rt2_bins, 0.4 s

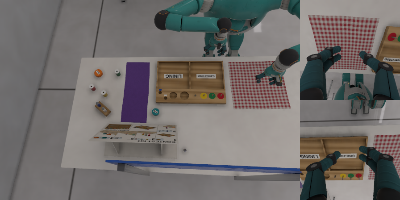R 362 -168 142, 0 -1 -100, -3 100 -1, 46, tips 0 -33 146, 12 30 147, -12 30 147. L 555 83 166, 0 0 -100, 2 -100 0, 45, tips 0 32 146, 12 -30 147, -12 -30 147. Base. Camera 1070 -409 1216, -35 -10 -93, -5 99 -9

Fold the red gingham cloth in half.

0 128 168 125 128 128 128 162 128 128 128 128 128 128 128 128 128 142 134 124 128 128 128 162 128 128 128 128 128 128 128 128 128 128 128 128
